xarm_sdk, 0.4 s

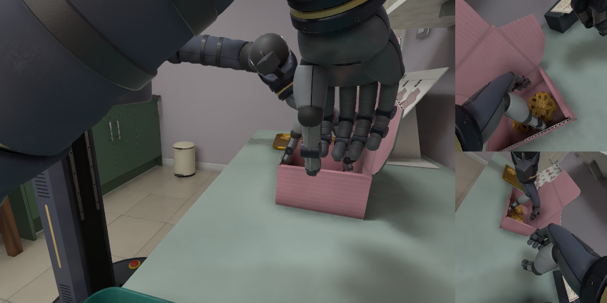R 541 -252 942, 4 8 -100, 43 90 9, 36, tips 15 21 124, 22 72 126, 4 72 125, -12 73 122, -28 75 109. L 566 -62 878, 1 0 -100, -99 11 -1, 94, tips 15 7 124, 21 -103 125, 4 -101 126, -13 -101 122, -28 -100 104. Base. Camera 496 -507 1011, -22 94 -27, 97 24 1
right.set_servo_cartesian([540.6, -251.6, 942.4, 174.9, -0.1, 154.7])
right.set_gripper_position(319)
right.move_thumb(14.8, 21.2, 124.4)
right.move_index(21.5, 72.4, 125.7)
right.move_middle(4.0, 72.0, 124.9)
right.move_ring(-12.5, 73.2, 121.7)
right.move_little(-27.8, 74.7, 109.3)
left.set_servo_cartesian([565.8, -62.5, 878.1, -179.5, 0.1, -96.4])
left.set_gripper_position(832)
left.move_thumb(15.0, 7.2, 124.5)
left.move_index(20.9, -102.5, 125.2)
left.move_middle(4.4, -101.1, 125.7)
left.move_ring(-12.8, -101.2, 121.7)
left.move_little(-28.0, -100.4, 104.5)
base.move(0.0, 0.0, 0.0)

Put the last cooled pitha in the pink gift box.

right.set_servo_cartesian([540.5, -251.6, 943.0, 174.9, -0.1, 154.7])
right.set_gripper_position(321)
right.move_thumb(14.8, 21.2, 124.5)
right.move_index(21.5, 72.5, 125.7)
right.move_middle(4.0, 71.5, 124.9)
right.move_ring(-12.4, 72.6, 121.7)
right.move_little(-27.8, 74.9, 109.3)
left.set_servo_cartesian([567.1, -16.5, 913.6, -179.5, 0.2, -97.1])
left.set_gripper_position(829)
left.move_thumb(15.1, 7.4, 124.8)
left.move_index(20.9, -101.0, 125.5)
left.move_middle(4.5, -100.7, 125.6)
left.move_ring(-12.7, -101.4, 121.7)
left.move_little(-27.6, -99.8, 104.9)
base.move(0.2, 0.0, 0.0)
